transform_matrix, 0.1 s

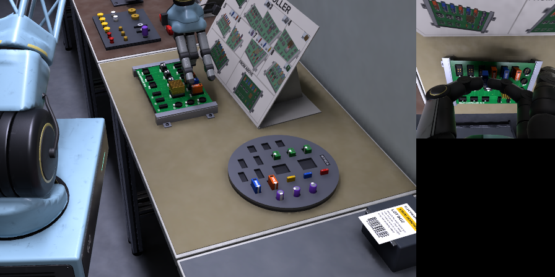R 331 736 80, 2 -4 -100, 30 -95 5, 6, tips 0 -16 158, 30 117 163, 0 13 160, -30 124 157. Camera 346 -684 919, 2 79 -62, 100 -3 0
matrix: 0.954 0.300 0.018 0.331 0.301 -0.953 -0.042 0.736 0.005 0.045 -0.999 0.080; gripper: 0.006; thumb: 0.000 -0.016 0.158; index: 0.030 0.117 0.163; middle: 0.000 0.013 0.160; ring: -0.030 0.124 0.157

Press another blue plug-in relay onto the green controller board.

matrix: 0.953 0.302 0.018 0.329 0.303 -0.953 -0.032 0.742 0.008 0.036 -0.999 0.066; gripper: 0.000; thumb: 0.000 -0.013 0.156; index: 0.030 0.122 0.159; middle: 0.000 0.008 0.157; ring: -0.030 0.126 0.155
